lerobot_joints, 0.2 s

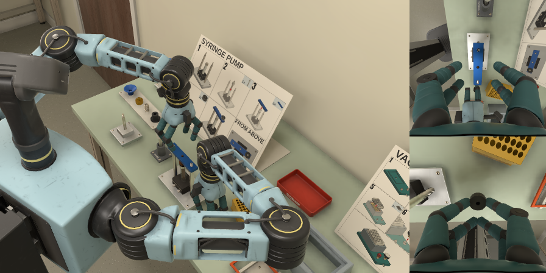R joints 94 66 -104 130 -91 82 -6, 348 -212 76, -8 3 -100, -35 -94 0, 22, tips 19 -19 131, 19 19 131, -19 6 127, -19 -7 127. L joints 111 3 -98 83 -69 87 58, 423 -67 208, 0 2 -100, 95 -33 -1, 52, tips 19 34 131, 19 -34 131, -19 -34 131, -19 34 131. Torso joints 756. Base. Camera -255 -612 1069, 59 40 -70, 56 -83 0
{"right_j1.pos": 94.3, "right_j2.pos": 65.6, "right_j3.pos": -104.3, "right_j4.pos": 129.8, "right_j5.pos": -90.5, "right_j6.pos": 81.6, "right_j7.pos": -5.9, "right_grip.pos": 19, "right_thumb_x.pos": 18.7, "right_thumb_y.pos": -18.6, "right_thumb_z.pos": 130.7, "right_index_x.pos": 18.6, "right_index_y.pos": 19.3, "right_index_z.pos": 131.2, "right_middle_x.pos": -18.6, "right_middle_y.pos": 5.9, "right_middle_z.pos": 127.0, "right_ring_x.pos": -18.6, "right_ring_y.pos": -6.7, "right_ring_z.pos": 126.9, "left_j1.pos": 110.7, "left_j2.pos": 3.2, "left_j3.pos": -97.7, "left_j4.pos": 82.8, "left_j5.pos": -68.8, "left_j6.pos": 87.2, "left_j7.pos": 58.5, "left_grip.pos": 46, "left_thumb_x.pos": 18.6, "left_thumb_y.pos": 33.7, "left_thumb_z.pos": 130.9, "left_index_x.pos": 18.6, "left_index_y.pos": -34.0, "left_index_z.pos": 130.8, "left_middle_x.pos": -18.6, "left_middle_y.pos": -33.7, "left_middle_z.pos": 130.9, "left_ring_x.pos": -18.6, "left_ring_y.pos": 34.0, "left_ring_z.pos": 130.8, "t1.pos": 756.0, "forward.pos": 0.0, "left.pos": 0.0, "turn_left.pos": 0.0}

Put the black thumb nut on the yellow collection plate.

{"right_j1.pos": 90.2, "right_j2.pos": 66.3, "right_j3.pos": -106.5, "right_j4.pos": 129.3, "right_j5.pos": -95.6, "right_j6.pos": 76.2, "right_j7.pos": 13.3, "right_grip.pos": 6, "right_thumb_x.pos": 18.8, "right_thumb_y.pos": -6.7, "right_thumb_z.pos": 126.7, "right_index_x.pos": 18.6, "right_index_y.pos": 0.3, "right_index_z.pos": 124.2, "right_middle_x.pos": -18.6, "right_middle_y.pos": 1.8, "right_middle_z.pos": 125.0, "right_ring_x.pos": -18.6, "right_ring_y.pos": -2.4, "right_ring_z.pos": 124.8, "left_j1.pos": 108.8, "left_j2.pos": 1.6, "left_j3.pos": -99.9, "left_j4.pos": 83.2, "left_j5.pos": -70.3, "left_j6.pos": 83.7, "left_j7.pos": 59.8, "left_grip.pos": 46, "left_thumb_x.pos": 18.6, "left_thumb_y.pos": 33.9, "left_thumb_z.pos": 130.9, "left_index_x.pos": 18.6, "left_index_y.pos": -34.4, "left_index_z.pos": 130.9, "left_middle_x.pos": -18.6, "left_middle_y.pos": -34.4, "left_middle_z.pos": 130.9, "left_ring_x.pos": -18.6, "left_ring_y.pos": 34.3, "left_ring_z.pos": 130.9, "t1.pos": 756.2, "forward.pos": 0.0, "left.pos": 0.0, "turn_left.pos": 0.0}
